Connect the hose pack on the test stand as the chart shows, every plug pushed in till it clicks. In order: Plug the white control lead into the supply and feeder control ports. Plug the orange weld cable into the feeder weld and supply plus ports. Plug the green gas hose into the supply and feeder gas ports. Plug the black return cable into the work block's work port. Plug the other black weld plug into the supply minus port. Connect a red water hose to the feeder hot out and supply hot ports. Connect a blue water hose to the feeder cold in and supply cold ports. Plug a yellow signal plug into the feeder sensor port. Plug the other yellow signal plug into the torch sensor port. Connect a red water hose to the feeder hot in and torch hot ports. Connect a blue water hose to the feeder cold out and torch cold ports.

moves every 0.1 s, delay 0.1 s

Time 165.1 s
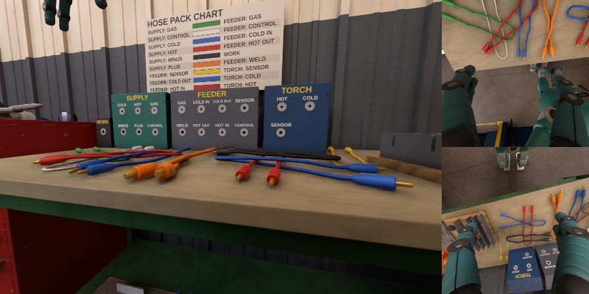C506 R527428291499600500408499540126t500425646i512574647m488574647e576406248 L430443337500600500592499460126t500575645i512426647m488426647e400413275 E523506

hold
R500497499 L500497500
R499491499e499492498 L500491499e497495501
R499483498501500500500e498483496 L499483498501500500500e494488501
R498476498e497477495 L499476498e496482500
R499472498501500499500e494476495 L499472498e500478500
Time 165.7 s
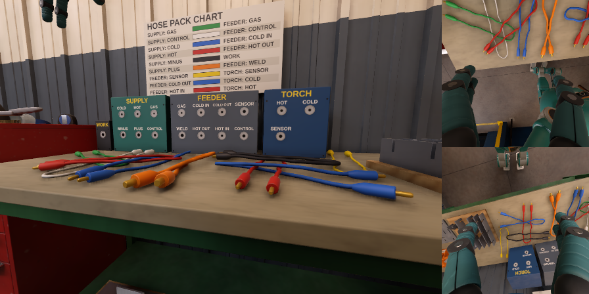C506 R526427289500600501408499540126t500425646i512574647m488574647e575407247 L429442336501600501592500460126t500575645i512426647m488426647e399415274 E523506

R500472498e494475494 L500472499501500499500e501475498
R500476499e496477495 L500476499e500475496
R499478499500500500500e496477495 L499477499e501475496
R499478499e497478495 L499478499e501475496
R500479499e497479495 L500479499e502473495
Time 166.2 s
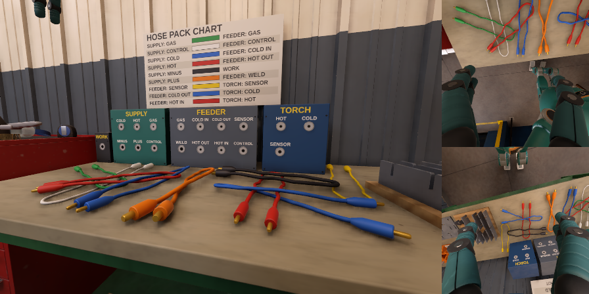C506 R525427287500600502408499540126t500425646i512574647m488574647e571408242 L428442334501600501591499460126t500575645i512426647m488426647e399416271 E523506

R500479500e496479494 L501479500e503472494
R500479501e493479493 L501479501e506472495
R501484502e493482493 L501484502e507474496
R502493505499500501500e495486494 L502493504499500501500e508478497
R503501507498500501500e497494498 L502501505498500501500e506489502
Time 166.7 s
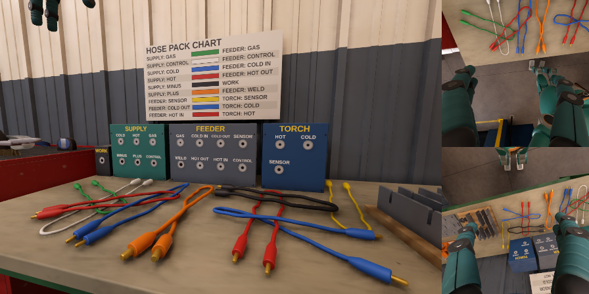C506 R525432285500600502408499540126t500425646i512574647m488574647e567412237 L428447333501600501592499460126t500575645i512426647m488426647e401417267 E523506

R502503505 L502503504
L500504502
hold
R499496497
E499501
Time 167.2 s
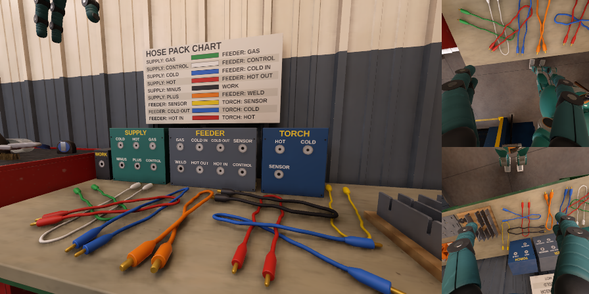C506 R525436287499600500408499540126t500425646i512574647m488574647e567414237 L428451334500600500592500460126t500575645i512426647m488426647e402417268 E523506

E483512
E456531
E428551
E415560
E425553
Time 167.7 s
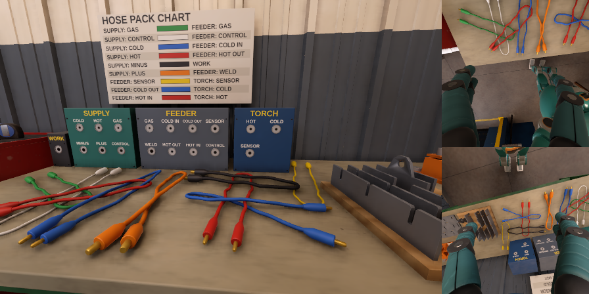C514 R513433290499600500402499521126t500425646i512574647m488574647e563410249 L408448317500600500598500478126t500575645i512426647m488426647e396414248 E512514

hold
hold
hold
hold
hold
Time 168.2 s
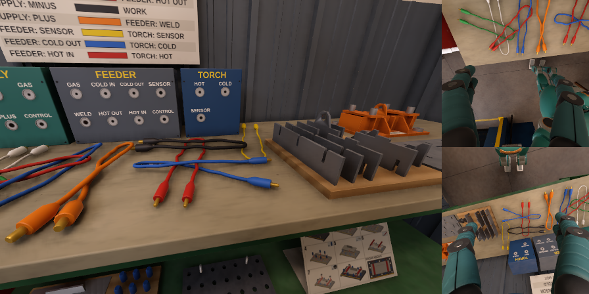C522 R499429292499600500400499500126t500425646i512574647m488574647e557407262 L391444296500600500600500500126t500575645i512426647m488426647e394410225 E500523

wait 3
L499500499500501500500
L498499498500502500500
L496499496501503500500
L494498494501505500500e497500492
L492498491501507500500e497499490
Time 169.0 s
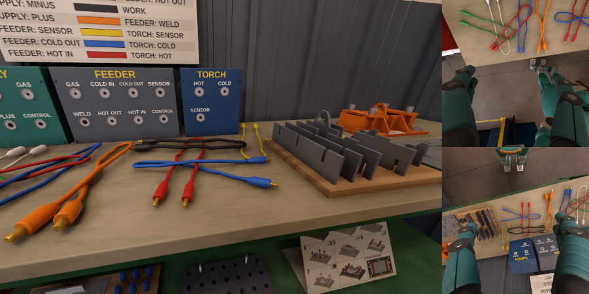C522 R499429292499600500400499500126t500425646i512574647m488574647e557407262 L390444295500600501600500496126t500575645i512426647m488426647e392411224 E500523

L491498489501509501500e495500488
L490499488501511501500e492502487
L488501487502512500500e491502485
L487502486502514500500e491503483
L487503485501516501500e490505483
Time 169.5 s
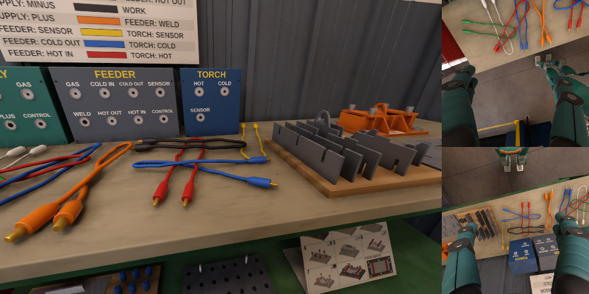C522 R499429292499600500400499500126t500425646i512574647m488574647e557407262 L384444289500600503597501477126t500575645i512426647m488426647e389411218 E500523

L488505485501518501500e488507483
L489507485501519500500e487509482
L489510485501521500500e487510483
L490513486501523500500e487512484
L493514488502525499500e486514485
